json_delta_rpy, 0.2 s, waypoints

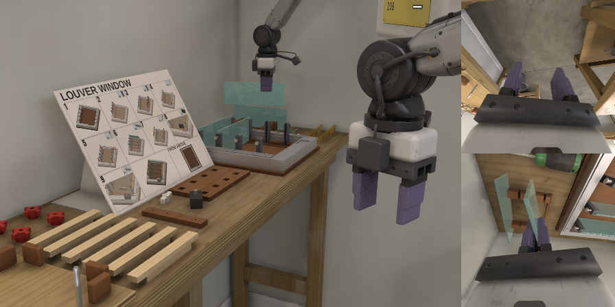R 225 -749 165, -1 0 -100, 26 97 0, 4. L 266 400 200, 0 1 -100, -57 82 1, 52. Base. Camera 527 1003 453, -10 -95 -28, -99 10 0

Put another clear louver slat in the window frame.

{"right": {"position": {"x": 10.6, "y": 40.6, "z": 0.4}, "rotation": {"roll": 0.2, "pitch": -0.1, "yaw": 13.9}, "grip": 0.03}, "base": {"forward": -0.3, "left": -0.3, "turn_left": 0.0}}
